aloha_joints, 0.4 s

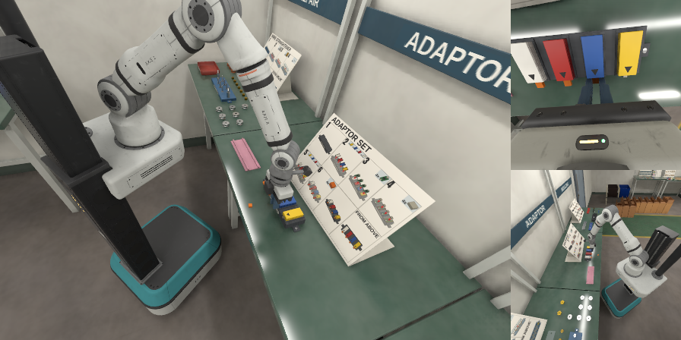R joints 75 46 106 0 28 -40, 198 -502 843, 0 0 -100, -57 -82 0, 12. Torso joints 555. Base. Camera -263 -694 1480, 61 37 -70, 58 -81 7
[1.303, 0.806, 1.850, 0.000, 0.486, -0.695, 0.11, 0.555, 0.000, 0.000, 0.000]

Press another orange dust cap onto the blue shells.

[1.303, 0.806, 1.850, 0.000, 0.487, -0.696, 0.25, 0.555, 0.000, 0.000, 0.000]
